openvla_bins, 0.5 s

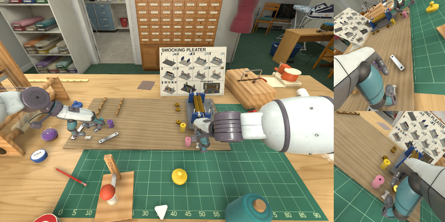R 143 138 669, 1 75 66, -14 -66 74, 18, tips 24 31 133, 25 85 135, 8 54 93. L -359 104 703, 1 75 66, -89 31 -34, 18, tips 24 -31 133, 25 -85 136, 9 -54 93. Base. Head 0 41. Camera 584, 0 -75 -66

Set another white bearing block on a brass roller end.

128 128 128 128 128 128 38 128 128 128 128 128 128 128 128 128 116 131 128 128 132 133 38 128 128 128 128 128 128 128 128 128 128 128 128 128 128
